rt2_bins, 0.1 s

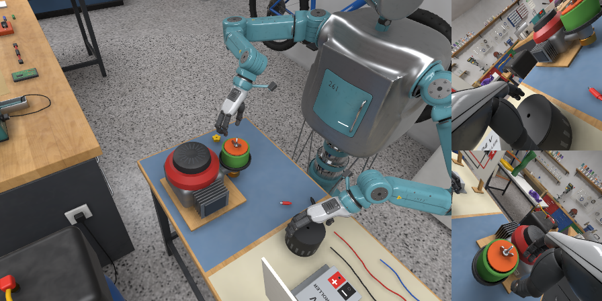R 519 -130 204, 0 0 -100, 97 24 0, 51, tips 15 14 124, 21 80 126, 4 80 125. L 499 251 86, 11 -4 -99, -94 31 -12, 96, tips 15 21 118, 21 -115 119, 4 -116 120. Base. Camera 965 438 846, -42 -55 -72, -82 57 4

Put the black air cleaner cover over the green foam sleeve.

0 123 114 116 128 128 132 118 128 128 128 128 128 128 128 128 128 128 128 123 128 128 128 0 128 126 129 128 130 129 128 131 129 128 128 128
